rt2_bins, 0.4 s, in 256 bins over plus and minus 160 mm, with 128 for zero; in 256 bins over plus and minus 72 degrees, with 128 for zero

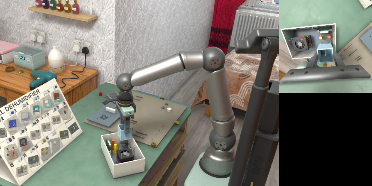R 435 199 134, 0 -1 -100, 74 -67 0, 49. Base. Camera -121 1188 921, 39 -79 -47, -88 -47 5

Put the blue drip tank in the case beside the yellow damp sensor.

0 129 126 121 129 129 129 163 128 128 128
